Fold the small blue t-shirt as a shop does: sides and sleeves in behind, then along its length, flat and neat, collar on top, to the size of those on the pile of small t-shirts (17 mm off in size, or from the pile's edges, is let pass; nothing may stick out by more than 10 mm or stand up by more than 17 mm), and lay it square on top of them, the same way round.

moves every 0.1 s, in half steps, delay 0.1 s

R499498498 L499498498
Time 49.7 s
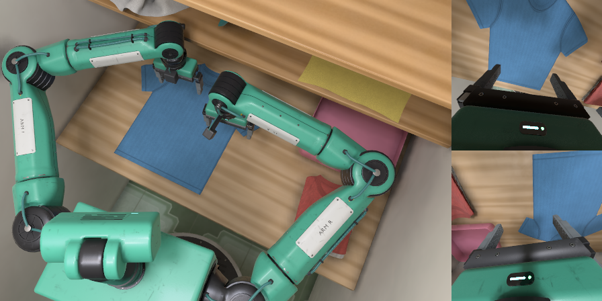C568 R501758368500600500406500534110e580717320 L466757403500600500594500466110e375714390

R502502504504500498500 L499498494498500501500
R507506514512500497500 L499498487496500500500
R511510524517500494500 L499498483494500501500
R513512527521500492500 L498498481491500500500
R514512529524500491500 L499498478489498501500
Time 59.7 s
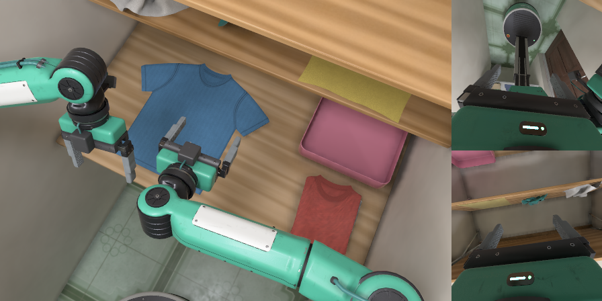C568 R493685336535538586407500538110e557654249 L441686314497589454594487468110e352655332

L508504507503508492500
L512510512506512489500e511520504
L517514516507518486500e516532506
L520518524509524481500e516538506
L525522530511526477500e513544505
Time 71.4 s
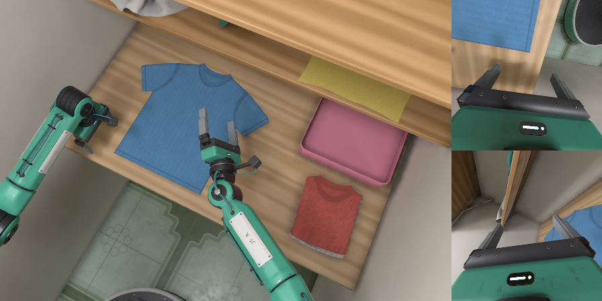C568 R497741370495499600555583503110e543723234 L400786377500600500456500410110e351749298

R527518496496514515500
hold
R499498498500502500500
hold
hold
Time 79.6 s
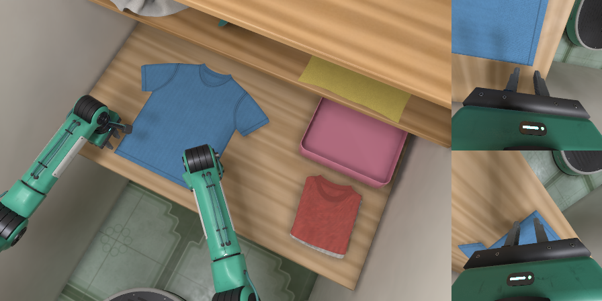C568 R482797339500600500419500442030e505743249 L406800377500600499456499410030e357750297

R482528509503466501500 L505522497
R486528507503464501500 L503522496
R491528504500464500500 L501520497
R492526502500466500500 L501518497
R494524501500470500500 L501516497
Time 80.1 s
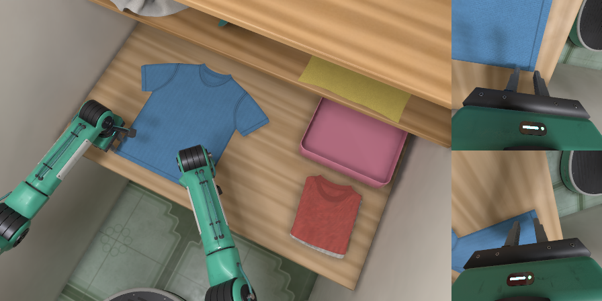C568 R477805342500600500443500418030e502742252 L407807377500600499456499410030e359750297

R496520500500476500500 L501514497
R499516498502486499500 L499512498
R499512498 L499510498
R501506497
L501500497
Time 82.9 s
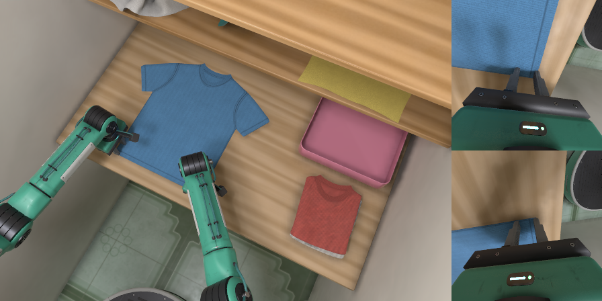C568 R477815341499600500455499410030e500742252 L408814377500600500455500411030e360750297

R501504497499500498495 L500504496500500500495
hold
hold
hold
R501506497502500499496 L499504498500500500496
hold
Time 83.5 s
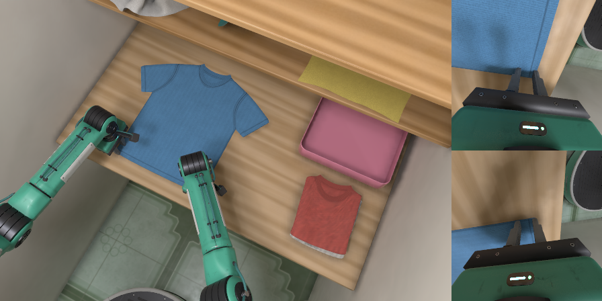C568 R477815341500600499456499410022e500742252 L408814377500600500455500411022e360750297

R501504497
hold
R501504497500502500495 L498506496501498502495
hold
R501506497500500500500 L498504496500500500500
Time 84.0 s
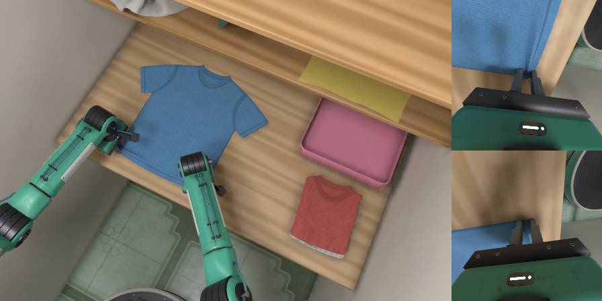C568 R477815341500600500455500411017e500742252 L408814377499600501455500410017e360750297

hold
R501504497500500500495 L499504498500500500495
hold
hold
hold
R501504497500500500497 L498506496500500500497
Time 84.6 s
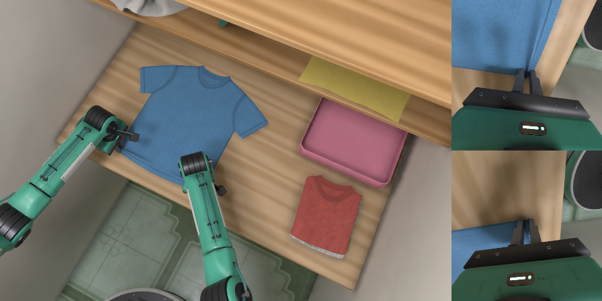C568 R477815341499600500455499411013e500742252 L408814377500600500455500411012e360750297

R501506497500500500497 L498504496
R501506497499500498497
R501504497
R503504496500500500504
hold
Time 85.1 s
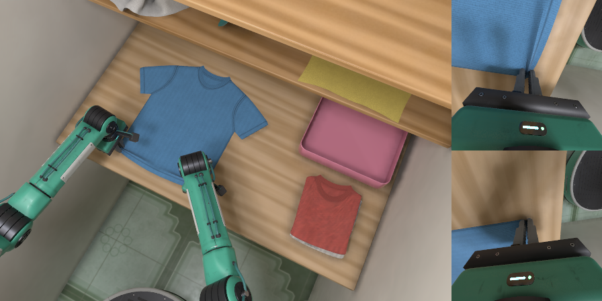C568 R477815341500600499455499410005e500742252 L408814377500600500455500411009e360750297

R501506497500500500497 L498506496500500500497
hold
L498504496
hold
hold
R502504495502502499490
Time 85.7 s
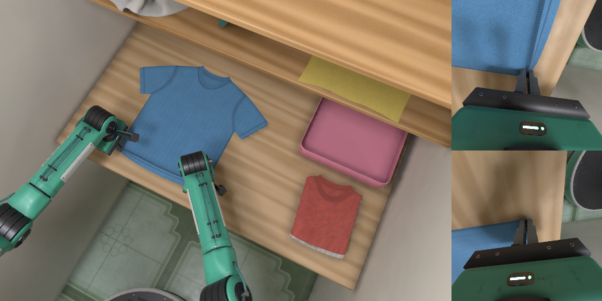C568 R477815341499600499456499410005e500742252 L408814377500600501455501411005e360750297

L499506498
R503506496500500500500
R501506497 L498504496
hold
hold
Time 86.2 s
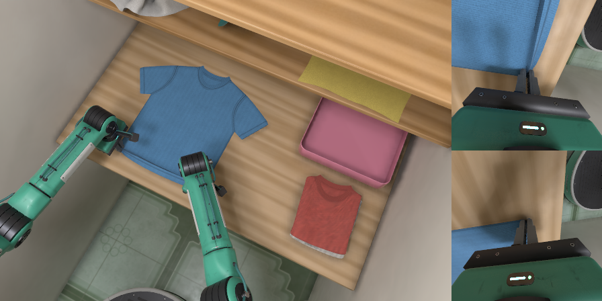C568 R477815341499600500455500411004e500742252 L408814377500600501455501411005e360750297

R501504497
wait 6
L498506496
hold
hold
hold
L498504496
hold
hold
hold
hold
L499506498
hold
hold
R501506497 L498504496
hold
hold
R503504496
hold
hold
L498506496
hold
hold
L498504496
R501506497499500498500
hold
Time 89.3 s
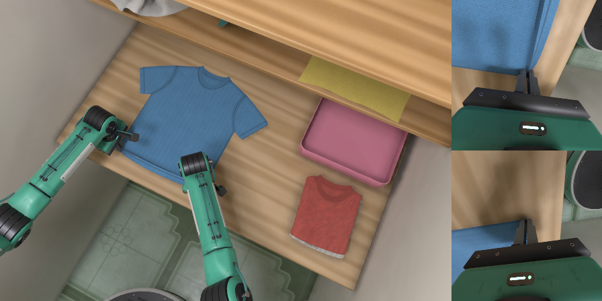C568 R477815341499600500455500411004e500742252 L408814377500600501455501411005e360750297

hold
R503504496 L499506498
hold
hold
L498504496
R501506497
hold
hold
R503504496
L498506496
hold
hold
L498504496
R501506497
hold
L498506496
hold
R503504496
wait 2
R501496497504500498500 L500496496503500501500
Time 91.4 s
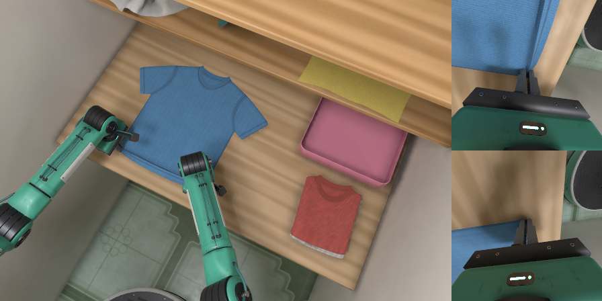C568 R477815341500600500455500411004e500742252 L408814377500600501455501411005e360750297

R500486496505500496500 L502486495504500500500
R500472496506500495500 L502474495507500497500
R500460496511500495500 L500460496511500495500
R504452494513500494500 L501452493513498494500
R504450494513498494500 L503450492512498492500
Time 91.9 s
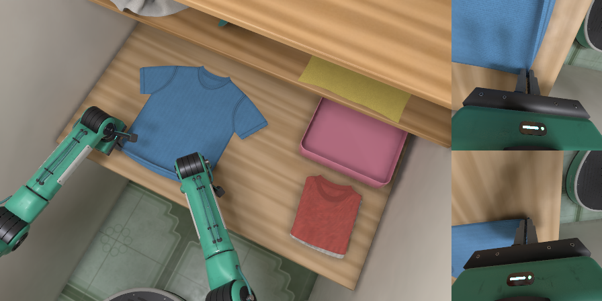C568 R477809341504600507455508411004e505744248 L408808377502600507455508411005e355753293

R506454493513498494500 L505454491510498493500
R506460495511498495500 L505458491511498495500
R506464495509498496500 L505464491511500495500
R505468496509498496500 L503470492509500496500
R504482494 L502480495
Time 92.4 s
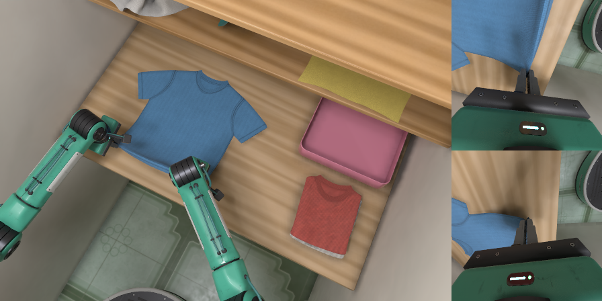C568 R478798340508598516457518411004e510744244 L409797375508598517457518412005e351755290

hold
R500498500 L501498497
R500498500
hold
hold
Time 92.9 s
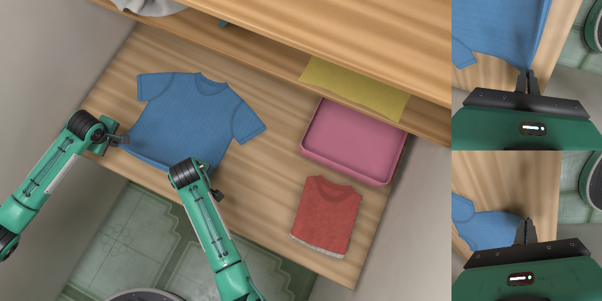C568 R479796340509598518458520412004e511744243 L409795375508598519457520412005e350755289

hold
R501498497
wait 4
Re479514497
Re455530488
R499498498e440536486
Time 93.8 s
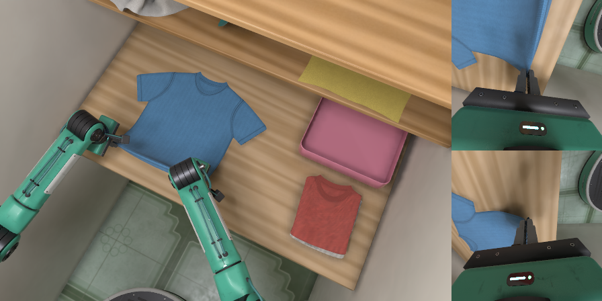C568 R479796340509598518458520411004e510745243 L409795374508598519457520412005e350755289

Re437534488
R501498497501502497500e436530490
Re434526491
Re449516495
hold
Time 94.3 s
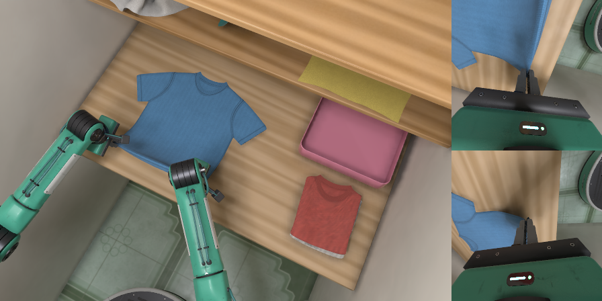C568 R479796339508598518458520412004e491755238 L409795374508598519457520412005e350755289

hold
hold
R502498499
hold
hold
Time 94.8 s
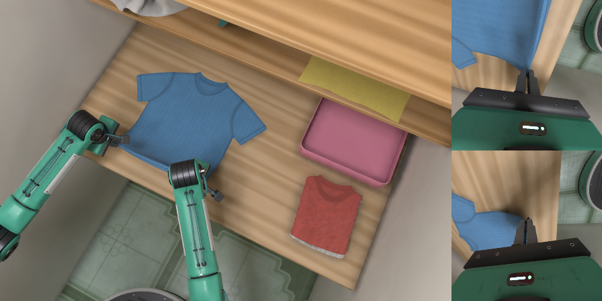C568 R479796340509598518458520412004e491755238 L409795374508598519457520412005e350755289

hold
R504486498504498498500 L503486496504498498500
R505474497507498497500 L504474494505498497500
R506470495508498498500 L505468491507498497500
R506468493507498497500 L506468489507498497500
R508464494509498496500 L506466489509498496500
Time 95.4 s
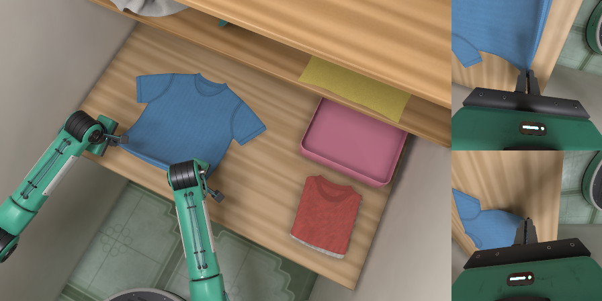C568 R480791339510597523459525412004e493755236 L410790373510597523459525412005e349756288

R510462493511498495500 L507462486511498495500
R511460490511496495500 L508458483511496495500e501510484
R512456488513496494500 L509454482511496495500
R514452487513496494500 L510452480513496494500
R516450486513496494500 L511450477513496494500
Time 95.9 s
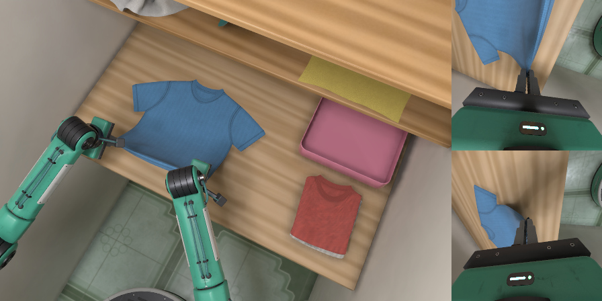C568 R483780338514593533463536414004e497756232 L412779370514593533463536414005e348758283

R518448487514496493500 L511448477514496493500
R518446487515496495500 L513446476514496493500
R519444484515494495500e518500483 L515444471515494495500
R521442483516494492500 L517442470517494494500
R523440483516494492500 L516440468517494494500
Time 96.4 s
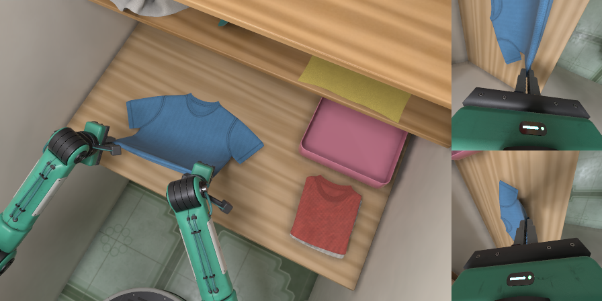C568 R488766334517587546469549419004e503757227 L416765363517587546469549419005e348760279

R523440483517494494500 L516440468517494494500e516508486
R523440483517494494500 L518440467517494494500
R525440482517494494500 L519438465517494494500
R525438482517494494500 L519436465517494494500
R525438482519494493500 L519438465517494494500
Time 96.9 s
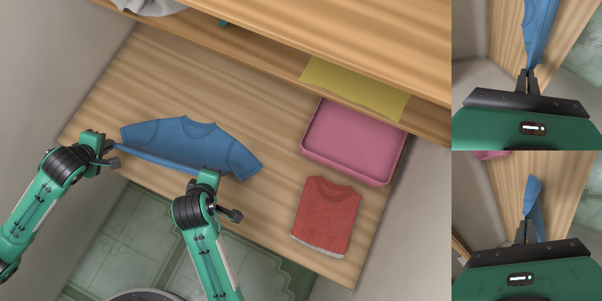C568 R495750330519577561477563426004e512755221 L421748354519577561477564426005e351762276

R523438483519494493500 L519438465517494494500
R523438483518494496500 L519440465518494496500
R523440483516494497500e523492483 L518442467518494496500
R521442483517492494500e522494481 L518442467515494495500
R519442484517494494500 L516442468515494495500
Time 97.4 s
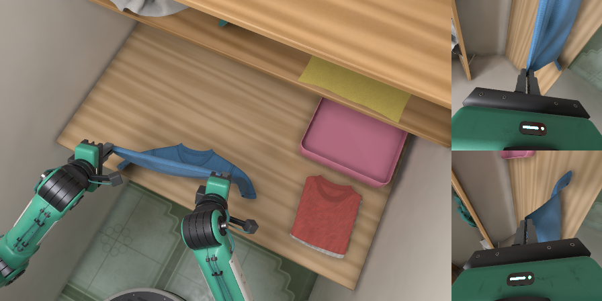C568 R501735326518567572483574435004e518753217 L426734346519566572483575436005e356762276

R521444483516494497500 L517444470516494497500
R517446485516494497500 L515446471516494497500
R517450485516496497500 L515448471516494497500
R514452487514496498500 L512452474514494498500
R514454487514496496500 L511454477512496497500e532494503
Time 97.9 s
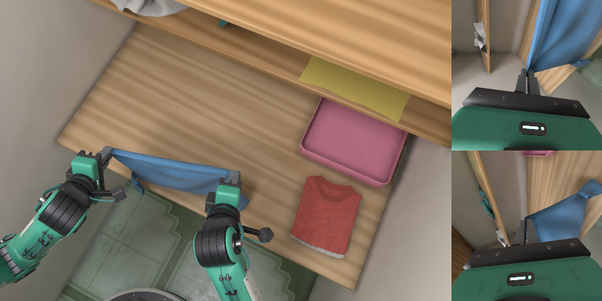C568 R507719322516553583489585448004e526750211 L431718337516553583490585448005e365760279

R510456489514496496500 L510458480512496497500e539498488
R511460490513496499500 L509460481513496499500e544504475
R509464491510496498500 L507464481511498499500e545506468
R507466492510496498500 L506468484510498498500e541504465
R506472493508498498500 L505474487508498498500e533502471
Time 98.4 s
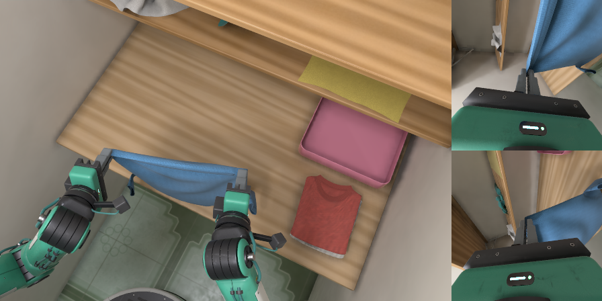C568 R511709320514544589493590457004e530748208 L434707332514544589493590456004e377760273

R502478495506498499500 L502478490506498499500e526500479
R498486496 L499486494e514500491
R496494497502500499500 Le504500498
R497496499 L497498499502500499500
hold
